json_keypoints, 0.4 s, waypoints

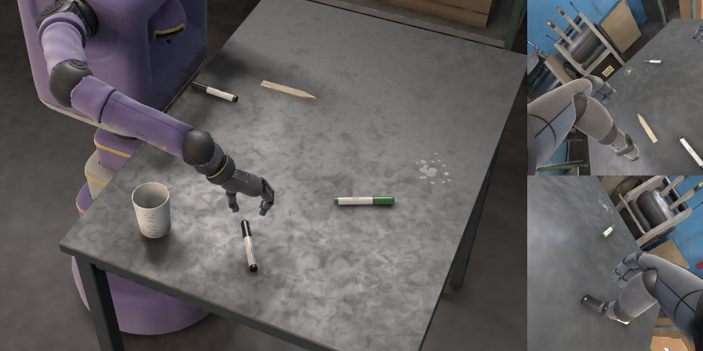R 617 -443 1078, 4 -8 -100, 91 40 1, 42, tips 17 12 105, 26 69 107, 7 69 107. L 413 -12 1356, 0 0 -100, -100 0 0, 83, tips 17 11 104, 26 -92 107, 7 -92 107. Camera 1149 -1479 2354, -30 63 -71, 91 42 -1
{"right": {"points": [612.3, -434.1, 1197.3, 588.8, -455.9, 1077.5, 645.6, -430.7, 1077.9], "thumb": [16.9, 11.7, 105.4], "index": [26.3, 69.5, 106.7], "middle": [7.2, 69.5, 106.7]}, "left": {"points": [413.6, -11.9, 1475.6, 362.0, -11.7, 1355.7, 464.6, -11.7, 1355.5], "thumb": [16.7, 10.8, 104.2], "index": [26.3, -91.8, 106.6], "middle": [7.2, -91.8, 106.6]}}

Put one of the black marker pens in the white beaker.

{"right": {"points": [601.9, -439.0, 1140.4, 581.7, -459.2, 1020.7, 631.6, -437.1, 1021.0], "thumb": [17.0, 17.5, 105.3], "index": [26.3, 64.1, 106.3], "middle": [7.2, 66.6, 106.4]}, "left": {"points": [413.9, -11.8, 1475.4, 362.5, -11.7, 1355.5, 465.1, -11.7, 1355.4]}}
